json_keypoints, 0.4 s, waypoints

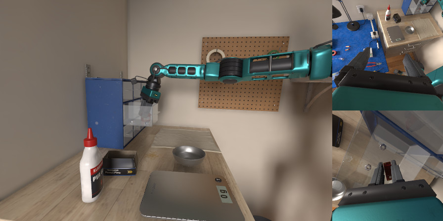R 365 -799 143, 24 -21 -95, -10 -98 19, 23. L 366 7 426, 30 -68 -67, -93 -37 -4, 94. Camera 708 -178 282, -60 -78 -17, -80 60 3
{"right": {"points": [336.8, -773.9, 256.3, 367.2, -778.4, 138.4, 363.0, -820.3, 146.7]}, "left": {"points": [329.9, 88.8, 506.0, 313.4, -14.2, 423.7, 419.0, 28.5, 427.9]}}

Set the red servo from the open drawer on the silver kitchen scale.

{"right": {"points": [337.1, -772.8, 260.0, 366.6, -784.8, 143.5, 363.8, -811.9, 148.9]}}
